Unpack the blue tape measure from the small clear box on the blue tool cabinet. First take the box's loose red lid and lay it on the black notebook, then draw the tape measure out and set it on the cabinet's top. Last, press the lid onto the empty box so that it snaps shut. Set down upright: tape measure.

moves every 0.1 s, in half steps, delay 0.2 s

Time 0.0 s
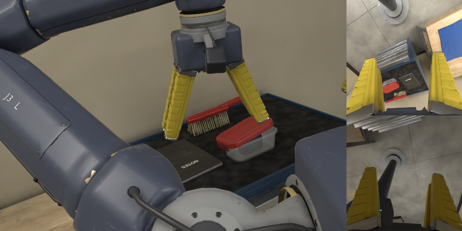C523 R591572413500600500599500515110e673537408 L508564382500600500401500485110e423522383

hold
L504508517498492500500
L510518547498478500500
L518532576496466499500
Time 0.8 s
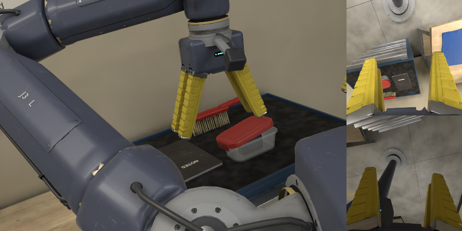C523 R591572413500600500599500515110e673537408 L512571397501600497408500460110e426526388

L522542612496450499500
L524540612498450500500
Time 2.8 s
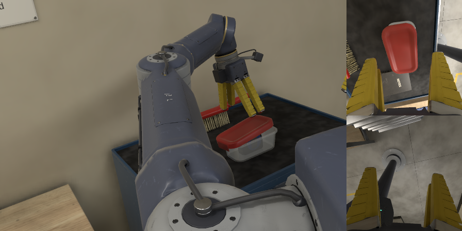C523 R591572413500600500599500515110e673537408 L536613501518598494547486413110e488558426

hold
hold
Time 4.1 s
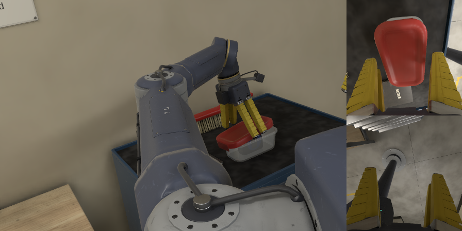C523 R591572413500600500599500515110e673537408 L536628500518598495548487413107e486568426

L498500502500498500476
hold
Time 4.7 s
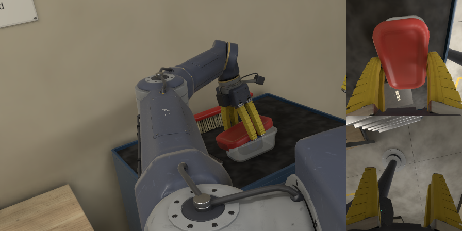C523 R591572413500600500599500515110e673537408 L536629500518598495548487413094e486568426

L492470500500504500500
L480444498502510502500
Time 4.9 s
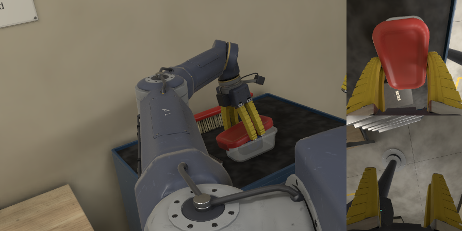C523 R591572413500600500599500515110e673537408 L536629500518598495548487413094e486568426

L456444496503522505500
L434472493505532507500
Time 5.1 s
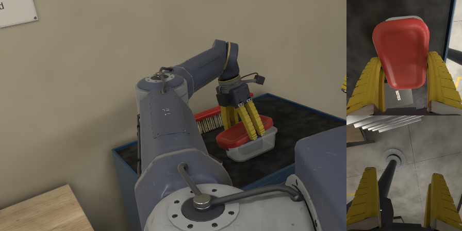C523 R591572413500600500599500515110e673537408 L536628500518598495547487413094e486567426

L422492493505538507500
L421496495505540507500
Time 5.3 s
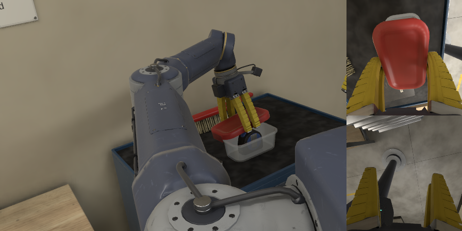C523 R591572413500600500599500515110e673537408 L532621500516599496542489410094e483563426

L423500497505540507500e457496490
L423502497505538507500
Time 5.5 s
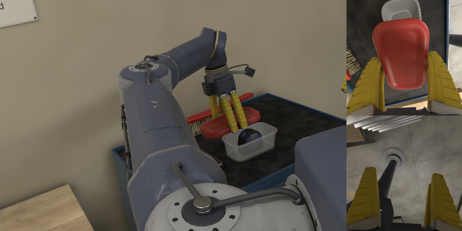C523 R591572413500600500599500515110e673537408 L524620499513599496529492405094e477561425

L421504495505538507500
L421502495506540510500
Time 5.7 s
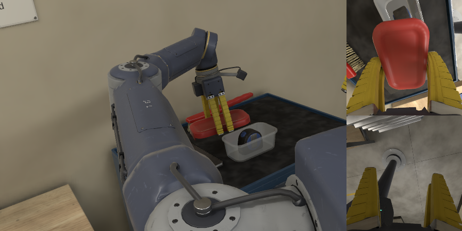C523 R591572413500600500599500515110e673537408 L516620499510599496515494401094e473560424

L422506493506540510500
L424516493505538507500
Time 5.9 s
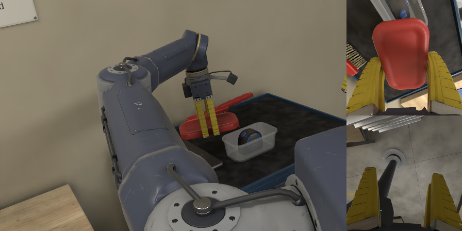C523 R591572413500600500599500515110e673537408 L508620498507600497502496400094e468559422

L432546493503530505500
L446574496503520505500
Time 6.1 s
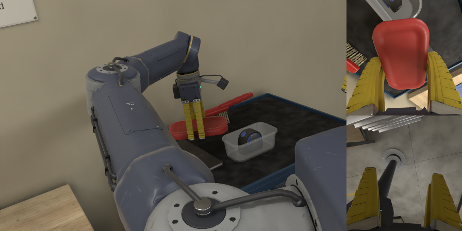C523 R591572413500600500599500515110e673537408 L500621498503600498488499401094e462558420

L466578498
L484560500
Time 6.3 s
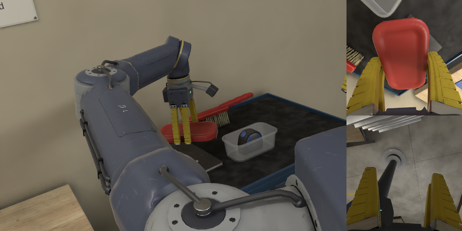C523 R591572413500600500599500515110e673537408 L493624497501600499476500403094e458560419

L494542501500500500500
L498532500
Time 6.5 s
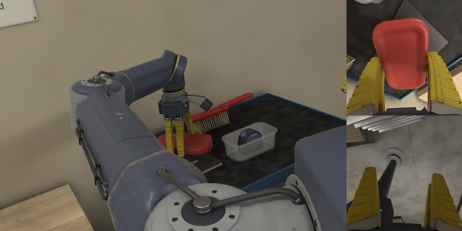C523 R591572413500600500599500515110e673537408 L488634497500600500472500404094e455566418

L500516500
hold
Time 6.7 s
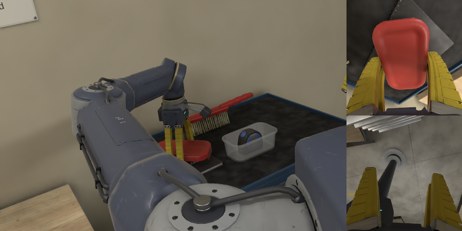C523 R591572413500600500599500515110e673537408 L488638497500600500472500404094e455567418

hold
L500500500
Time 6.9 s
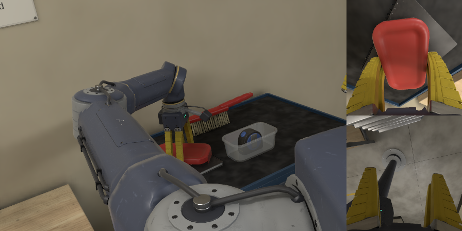C523 R591572413500600500599500515110e673537408 L488639497500600500472500404094e455568418

hold
hold
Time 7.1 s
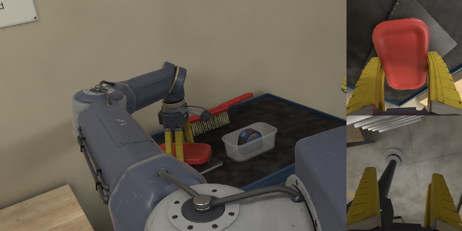C523 R591572413500600500599500515110e673537408 L488639497500600500472500404094e455568418

hold
L500500500500500500514
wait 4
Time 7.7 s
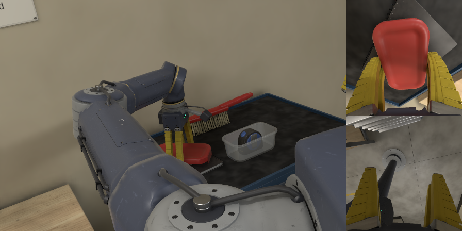C523 R591572413500600500599500515110e673537408 L488639497500600500472500404094e455568418

hold
hold
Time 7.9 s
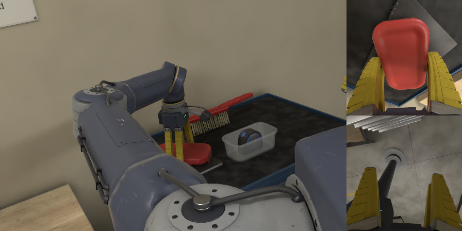C523 R591572413500600500599500515110e673537408 L488639497500600500472500404101e455568418

L500480500
L504456501500500500460
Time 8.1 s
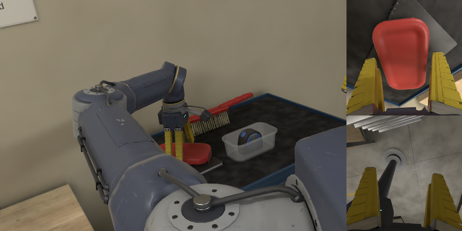C523 R591572413500600500599500515110e673537408 L488639497500600500472500404110e455568418

L524436501500490500460
L551436503500480500460
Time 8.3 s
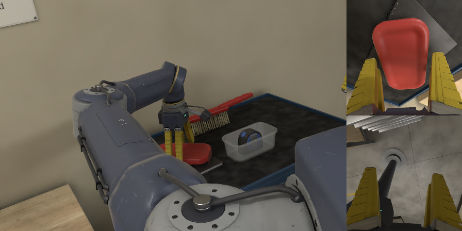C523 R591572413500600500599500515110e673537408 L488638497500600500472500404110e455567418

L574450507500472500500
L586470509500466500463
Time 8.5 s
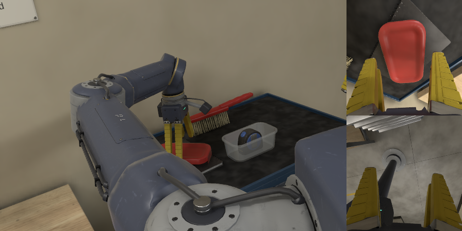C523 R591572413500600500599500515110e673537408 L489632497500600500474500403110e456563418

L590482510500462500500
L592484510500462500500
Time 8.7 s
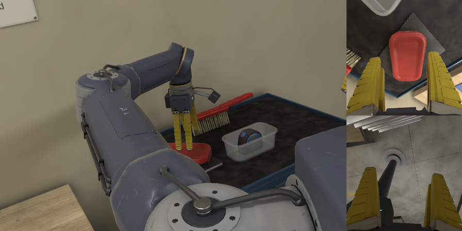C523 R591572413500600500599500515110e673537408 L497626497500600500484500401091e460560420

L590484508500464500500
L593484507500464500500
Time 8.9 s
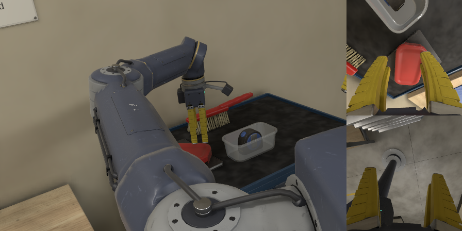C523 R591572413500600500599500515110e673537408 L506624498500600500497500400070e467560422

L591484506500464500500
L590482508500464500500
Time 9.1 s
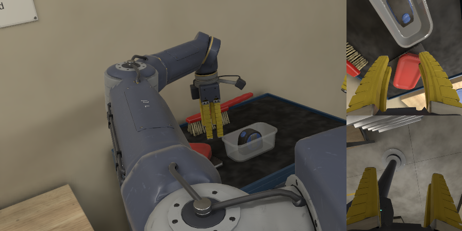C523 R591572413500600500599500515110e673537408 L515623499500600500510500401067e474559424

L584482509500466500500
L576484507500468500500
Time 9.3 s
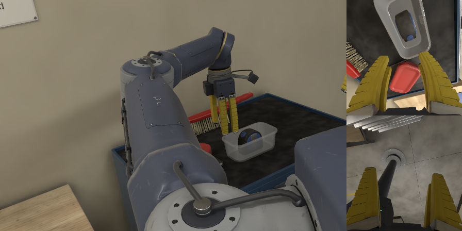C523 R591572413500600500599500515110e673537408 L525621500500600500523500403067e482559425

L558488505502476500500
L542492503502484500500
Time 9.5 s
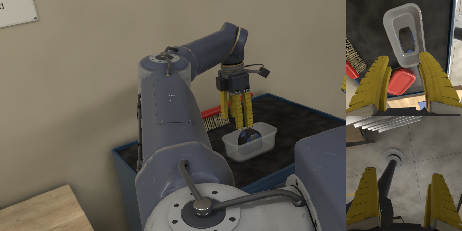C523 R591572413500600500599500515110e673537408 L533619501500600499535499406067e491558426

L524496503500490500500
hold
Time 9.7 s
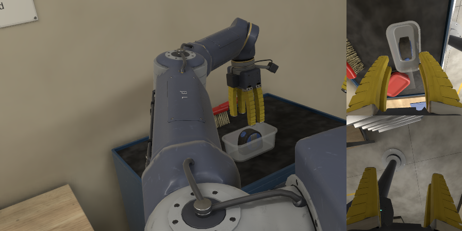C523 R591572413500600500599500515110e673537408 L541617501500600500545500411067e499558427

hold
L498500500
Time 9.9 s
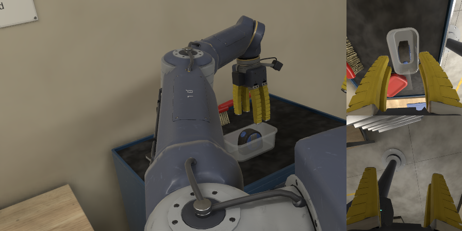C523 R591572413500600500599500515110e673537408 L543617502500600500547500412067e501558427

L498500500502500500472
L493514496
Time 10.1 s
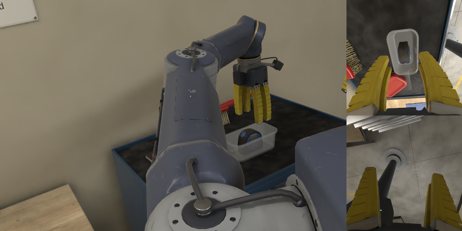C523 R591572413500600500599500515110e673537408 L543617502500600499548500412067e501558427

L483532492
L481542492
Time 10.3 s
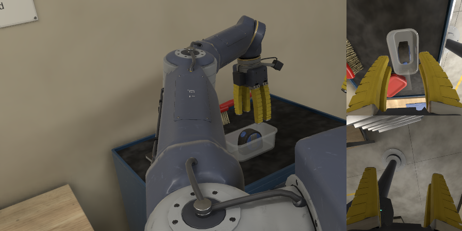C523 R591572413500600500599500515110e673537408 L543617502500600500548500412067e499558427

L487538495
L493532496
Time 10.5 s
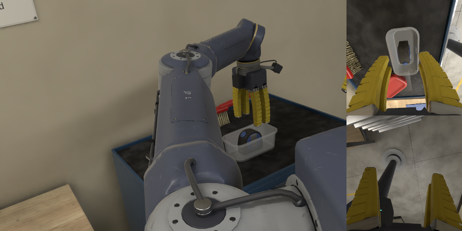C523 R591572413500600500599500515110e673537408 L542620501499600500548501412063e497559427

L497530497500502498493
L498526500
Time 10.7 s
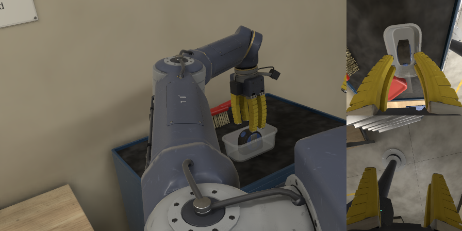C523 R591572413500600500599500515110e673537408 L540624500499600500548500412040e495561427

L500522500500500500500
L500516500
